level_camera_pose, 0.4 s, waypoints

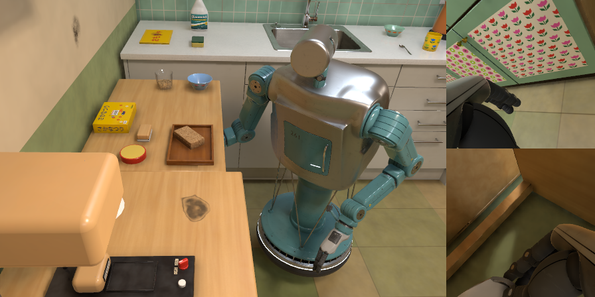R -305 955 1111, -57 71 -42, -57 -71 -42, 3, tips 15 34 125, 25 52 126, 6 52 125. L 416 1071 813, 0 100 0, 68 0 73, 96, tips 15 12 123, 21 -106 124, 4 -106 125. Camera 1519, 2 58 82, 100 -3 0
R424739528443571458443429458003t500500500i500500500m500500500 L604768453500600500568500573096t500500500i500500500m500500500

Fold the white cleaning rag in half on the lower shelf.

R419740527443571458443429458000t501516495i497492497m499494497
